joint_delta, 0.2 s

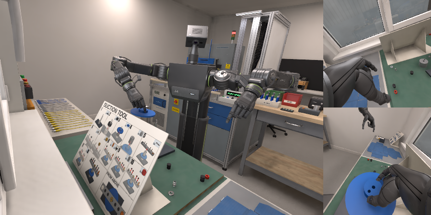R joints 101 46 -105 103 125 -50 -10, 463 -70 1027, -36 16 -92, 48 88 -3, 27, tips 12 12 105, 13 66 105, 5 38 53, -9 36 47, -18 35 43. L joints 48 97 -41 120 97 -53 32, 448 349 1082, 0 -34 -94, -100 0 0, 45, tips 13 0 104, 13 -79 106, 5 -37 62, -8 -34 55, -18 -33 50. Torso joints 732. Base. Camera 1116 444 1273, -82 -50 -27, -54 84 8

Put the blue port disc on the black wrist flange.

R467437534460539436407485t503533490i504466488m500500500r500500500l500500500 L500501499500501501499500i500500500m500500500r500500500l501500499 B500500500
